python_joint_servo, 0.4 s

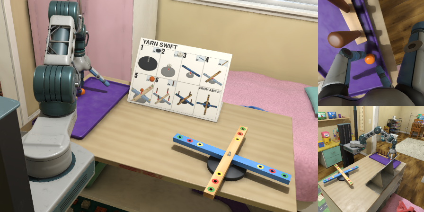R joints -20 -3 49 77 0 54 0, 652 243 42, 0 0 -100, 92 39 0, 44, tips 0 -32 158, 124 0 138, 0 31 158, -124 0 138. Torso joints 584. Base. Camera -529 -485 773, 82 24 -51, 32 -95 7
arm.servo_j([-0.354, -0.051, 0.856, 1.349, 0.006, 0.934, 0.003])
arm.gripper.move(0.044)
arm.move_thumb(0.000, -0.032, 0.158)
arm.move_index(0.124, 0.000, 0.138)
arm.move_middle(0.000, 0.031, 0.158)
arm.move_ring(-0.124, 0.000, 0.138)
torso.move(0.584)
base.move(0.000, 0.000, 0.000)

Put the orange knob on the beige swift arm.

arm.servo_j([-0.354, -0.051, 0.860, 1.352, 0.006, 0.926, 0.003])
arm.move_index(0.124, 0.000, 0.137)
arm.move_ring(-0.124, 0.000, 0.137)
